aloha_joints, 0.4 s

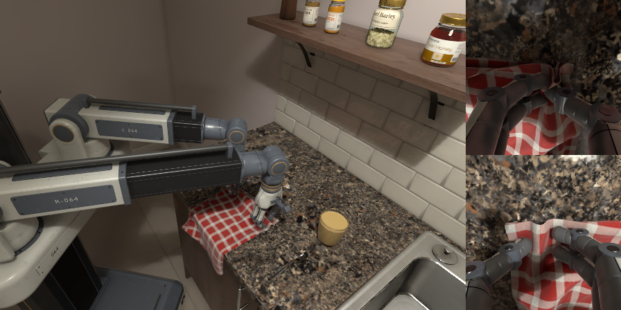R joints -26 88 253 0 -88 157, 654 125 17, 0 -1 -100, -66 -75 1, 21, tips 0 -21 145, 12 17 146, -12 17 146. L joints 8 87 66 1 -88 -146, 530 234 25, -1 -2 -100, 74 67 -2, 0, tips 0 9 144, 12 -2 145, -12 -2 146. Torso joints 692. Camera 646 -485 744, -14 78 -61, 98 19 2
[0.140, 1.526, 0.066, 0.017, -1.534, -2.550, 0.00, 0.000, 0.009, 0.144, 0.012, -0.002, 0.145, -0.012, -0.002, 0.146, -0.456, 1.527, 0.253, -0.005, -1.533, 2.747, 0.17, 0.000, -0.021, 0.145, 0.012, 0.017, 0.146, -0.012, 0.017, 0.146, 0.692]

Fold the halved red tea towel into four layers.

[0.140, 1.527, 0.066, 0.017, -1.535, -2.551, 0.00, 0.000, -0.020, 0.125, 0.012, 0.019, 0.133, -0.012, 0.022, 0.131, -0.452, 1.521, 0.249, -0.008, -1.536, 2.744, 0.09, 0.000, -0.017, 0.145, 0.012, 0.011, 0.147, -0.012, 0.011, 0.147, 0.692]
